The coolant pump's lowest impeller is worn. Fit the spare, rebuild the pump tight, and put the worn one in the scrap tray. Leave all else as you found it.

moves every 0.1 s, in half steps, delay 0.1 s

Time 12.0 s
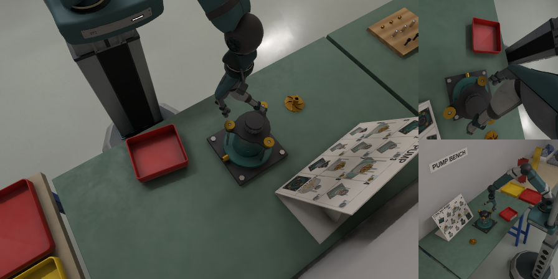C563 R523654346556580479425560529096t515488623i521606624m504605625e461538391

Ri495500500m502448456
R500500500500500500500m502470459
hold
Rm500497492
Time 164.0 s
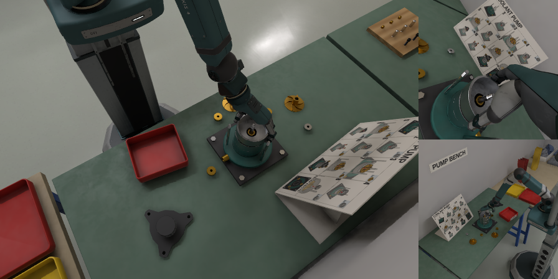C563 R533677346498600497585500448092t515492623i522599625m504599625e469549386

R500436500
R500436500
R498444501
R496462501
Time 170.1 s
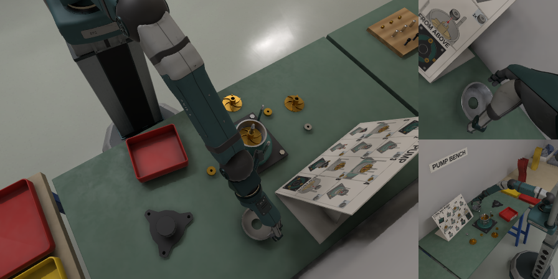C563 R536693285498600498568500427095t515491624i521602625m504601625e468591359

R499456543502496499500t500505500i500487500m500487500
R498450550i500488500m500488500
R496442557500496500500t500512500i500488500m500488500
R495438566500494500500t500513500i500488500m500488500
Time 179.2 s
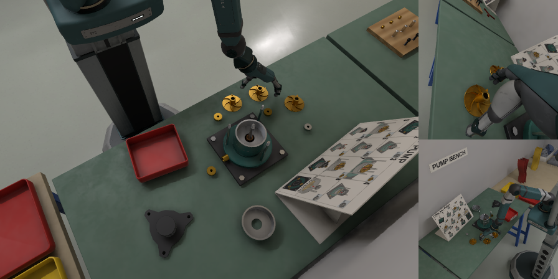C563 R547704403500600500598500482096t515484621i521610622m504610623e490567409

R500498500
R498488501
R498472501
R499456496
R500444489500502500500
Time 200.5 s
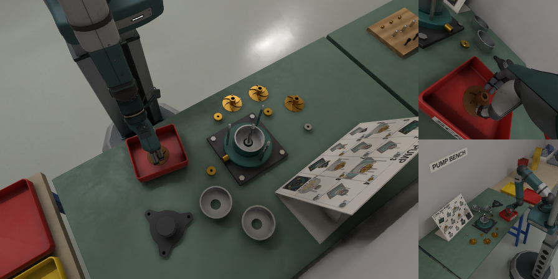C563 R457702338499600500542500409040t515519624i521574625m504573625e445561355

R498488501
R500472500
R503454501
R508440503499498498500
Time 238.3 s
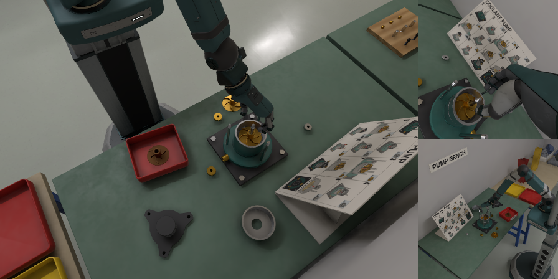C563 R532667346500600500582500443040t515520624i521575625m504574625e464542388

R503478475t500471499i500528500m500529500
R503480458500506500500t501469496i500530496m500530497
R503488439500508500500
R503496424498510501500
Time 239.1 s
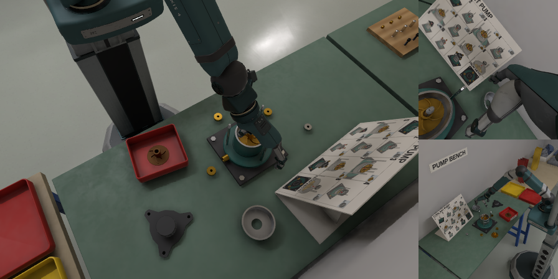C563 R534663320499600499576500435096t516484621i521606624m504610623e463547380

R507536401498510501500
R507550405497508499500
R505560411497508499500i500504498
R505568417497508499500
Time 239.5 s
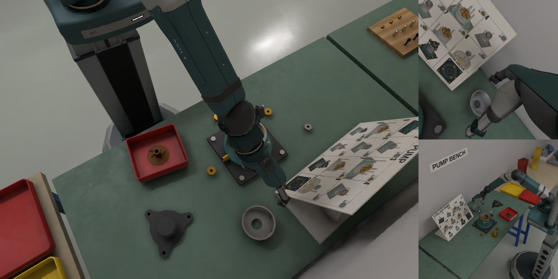C563 R536672300498600499571501430096t516483621i521606624m504610623e466562369

R505570423498506501500
R502568437498504501500
R499564453497504499500
R501550474
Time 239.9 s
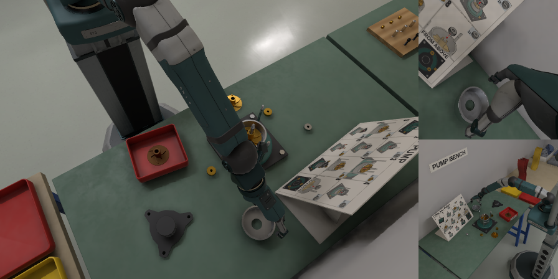C563 R537687285497600499568501427096t516483621i521606624m504610623e468583360

R501536491
R499518498
hold
hold
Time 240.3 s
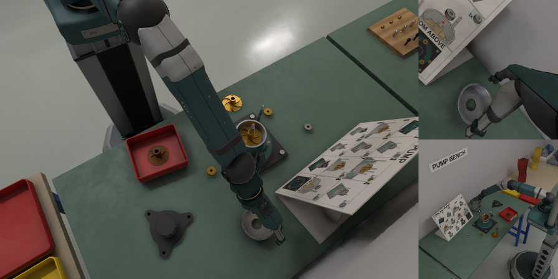C563 R537693282498600498567500426096t516483621i521606624m504610623e468592359

hold
R499516498
R499534496
R497544499
R500540500
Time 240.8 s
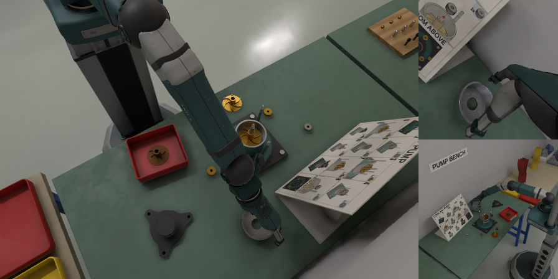C563 R537697282498600498567500426096t516483621i521606624m504610623e468596358

R501530502
R499522503
R498512501
Ri500504497
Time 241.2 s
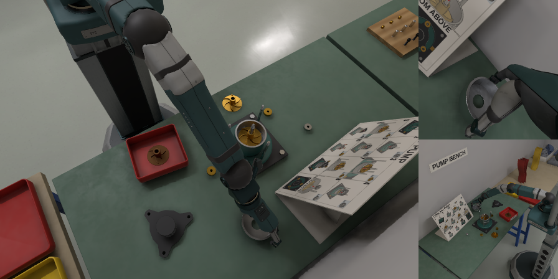C563 R537703282498600498567500426096t516483621i521607624m504610623e468602358

Ri500504497
Ri501504496
Rt500504502i500499500m500495502
Rt500512503i500497501m500489502
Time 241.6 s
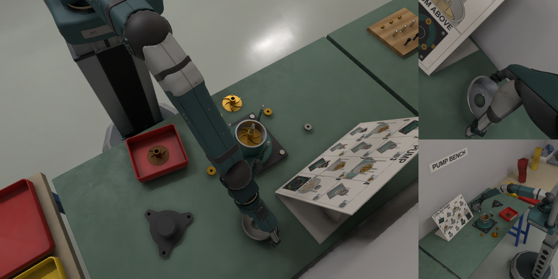C563 R537704282498600498567500426096t516483621i521610622m504610623e468602358

Rt500512503i500501499m500489502
Rt500510502
Rt500494498m500494500
Rt500506501i500491503
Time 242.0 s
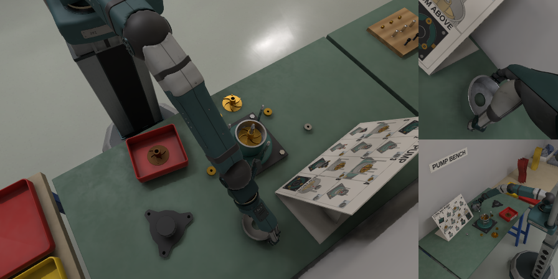C563 R536704282498600498567500426096t516492623i521609621m504601625e468602358

Rt500523503i499480506m500489501
R498500501t501538502i499473506m500485501
hold
Rt501539502i499476504m500481499
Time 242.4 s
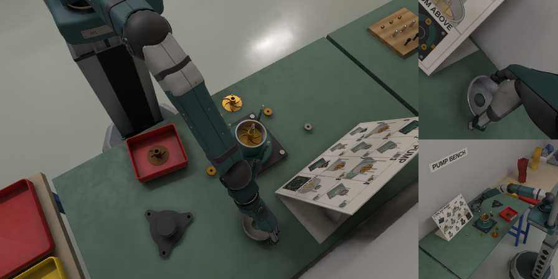C563 R537704282498600498568500426092t515493624i521601625m504599625e468602358

Ri499477504
hold
Rm501482499
hold
R497504499
hold
R497502499
R497494499
R497484499
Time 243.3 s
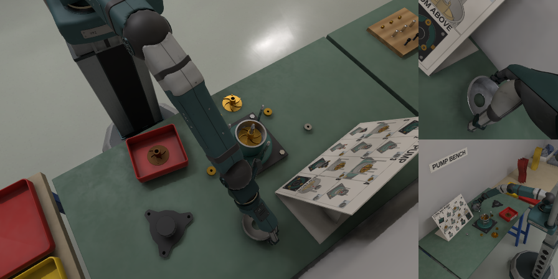C563 R537704282498600498567500426094t515491624i521602625m504599625e468602358

R497468499
R498452505
R497432520500498500500
R499420537500496500500
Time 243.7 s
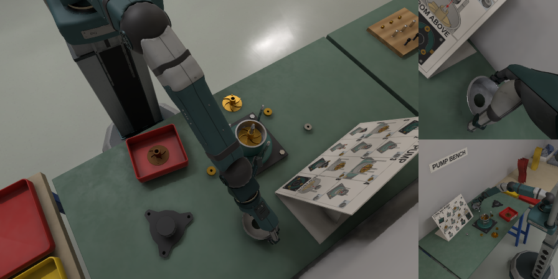C563 R536699283498600498567500426094t515491624i522602625m504599625e468596358

R498412552500494500500
R496410563500494500500
R495408566500494500500
R496410568501494502500
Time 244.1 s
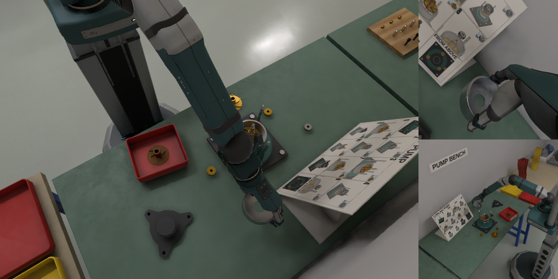C563 R536682293498600497570499429094t515491624i522602625m504599625e467574363

R498416574503492501500
R500424579503490501500
R497436589501490502500
R494448596501488502500
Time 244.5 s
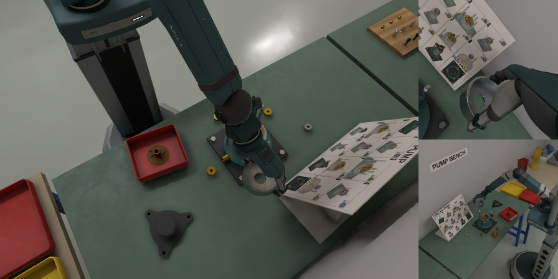C563 R535665308498600497574500433094t515491624i522602625m504599625e464555373

R493462599501488502500
R495472600501488502500
R498480595502488499500
R498488586500488500500
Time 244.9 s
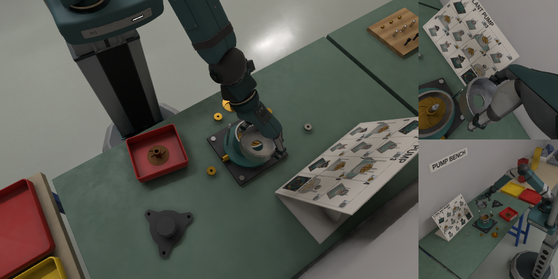C563 R533657329498600497580500440093t515492624i522601626m504599625e461542384

R500500573501488502500
R500512558501490502500t502540502i497478503
R501522536
R501524515
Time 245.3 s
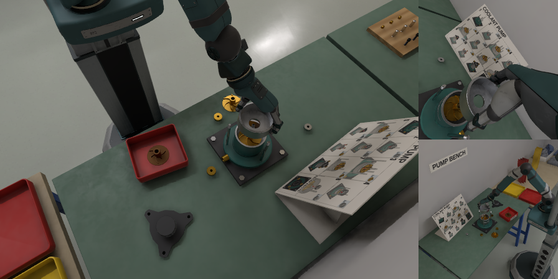C563 R532657344498600497585500447093t516492624i522601626m503599625e460538391

R501514504
hold
R501496502
hold
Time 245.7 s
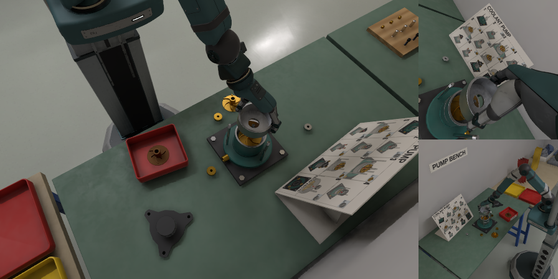C563 R533661346498600497585500447093t517492624i521601625m503599625e462539390

R498498501
R498504501500500500500t499540502m502482499
R499514503
R499518503
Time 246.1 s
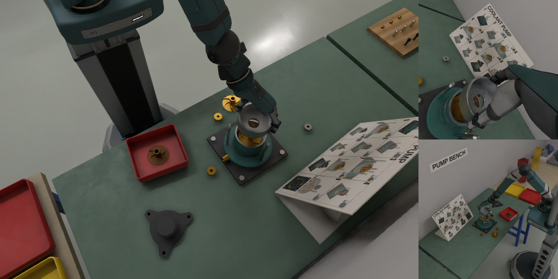C563 R532662346498600497585500447093t517492624i521601625m503599625e462540390

R499522503
R498528501
R498534501
R498532501
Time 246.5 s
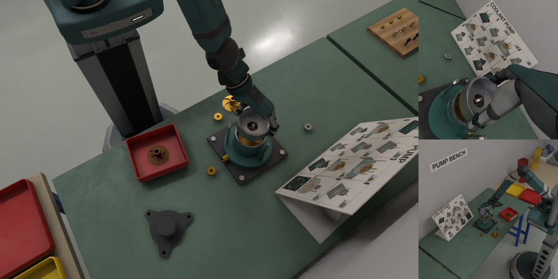C563 R533668346498600497585500447093t516492624i521601625m503599625e465543388

R500522500
R500508500
Rt498540501
hold
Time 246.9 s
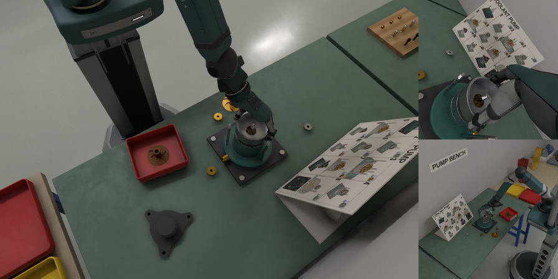C563 R533674346498600497585500447093t516492624i521601625m503599625e468547386

hold
hold
R500502500
R500506500
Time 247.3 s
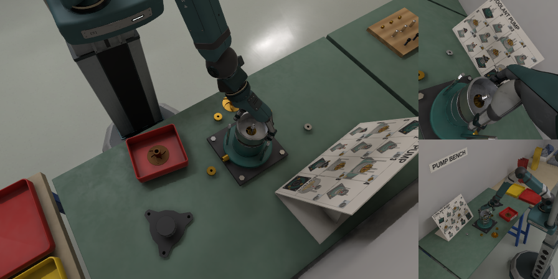C563 R533674346498600497585500447093t515492624i521601625m503599625e468547386

R501508502
R501506502
R498506501
R498506501
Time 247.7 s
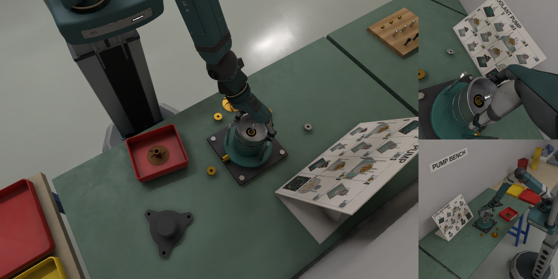C563 R533676346498600497585500447093t514492624i521601625m503599626e469548386

hold
hold
hold
R500502500t500520503i499489502m502490500
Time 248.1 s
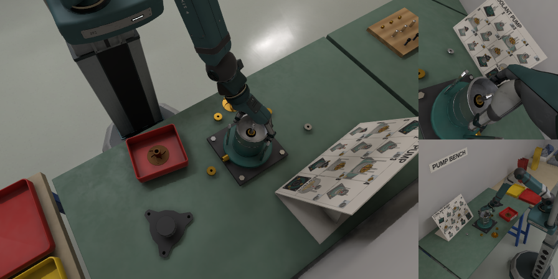C563 R533677346499600497585500447093t514492624i521601625m503599625e469549385

Rt500501500i500499500m500500501
Rt500498500i500502500m500502500
R499502498t500497499i500504499m500504500
Rt500494498i500509496m500510497
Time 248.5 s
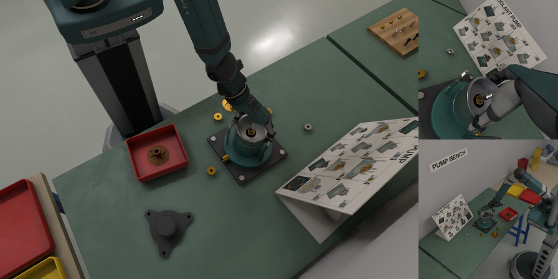C563 R533677346499600497585499447096t514489623i521604625m503601626e469549385

Rt501493497i500508496
Rm501507498
Rt500498499i500501500
R501492502i500498501
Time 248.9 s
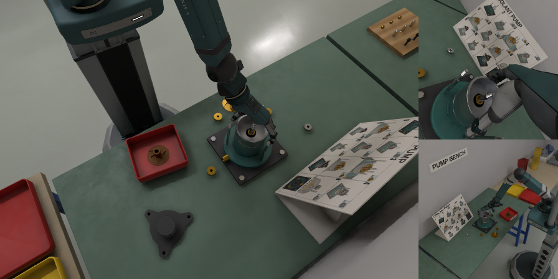C563 R533678346498600497585500447096t515482620i521612621m504610623e470549385

R498480501t500501500
R498468501
R501458502
R501454502
